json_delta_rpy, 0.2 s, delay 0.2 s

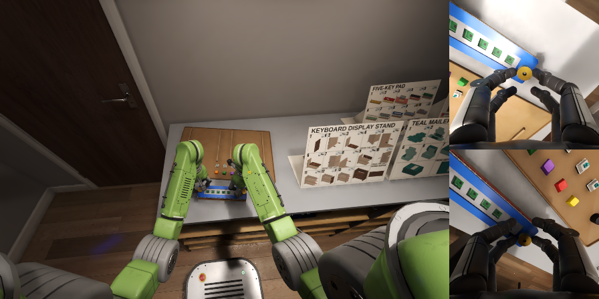R 431 -112 55, 0 0 -100, 59 -81 0, 24, tips 18 -19 147, 18 21 147, -18 21 147, -18 -22 146. L 461 76 55, 0 0 -100, -39 92 0, 24, tips 19 20 147, 18 -20 147, -18 -20 147, -18 20 147. Base. Head -6 52. Camera 107 -7 767, 61 -6 -79, -10 -100 0

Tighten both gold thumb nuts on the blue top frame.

{"right": {"position": {"x": 1.1, "y": -3.0, "z": 0.0}, "rotation": {"roll": 0.1, "pitch": 0.0, "yaw": -11.4}, "grip": 0.11, "ring": {"ring_x": 0.0, "ring_y": 1.2, "ring_z": 0.0}}, "left": {"position": {"x": 0.3, "y": -3.7, "z": -0.8}, "rotation": {"roll": 0.0, "pitch": 0.1, "yaw": -11.4}, "grip": 0.03, "thumb": {"thumb_x": 0.0, "thumb_y": -15.3, "thumb_z": -7.2}, "index": {"index_x": 0.0, "index_y": 22.3, "index_z": -12.1}, "middle": {"middle_x": 0.0, "middle_y": 22.3, "middle_z": -11.1}, "ring": {"ring_x": 0.0, "ring_y": -21.7, "ring_z": -12.1}}}
